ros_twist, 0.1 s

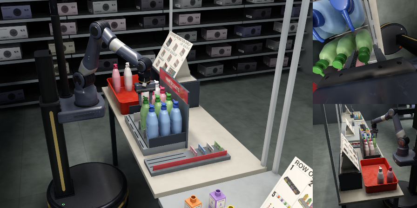R 353 -367 1027, 1 0 -100, -100 1 -1, 50. Base. Camera -111 -1963 1799, 29 86 -43, 95 -32 -1

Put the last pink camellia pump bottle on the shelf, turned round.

twist: {linear: {x: -0.001, y: 0.001, z: 0.090}, angular: {x: 0.00, y: 0.00, z: 0.00}}
gripper: {position: 0.050}
cmd_vel: {linear: {x: 0.000, y: 0.000}, angular: {z: 0.00}}
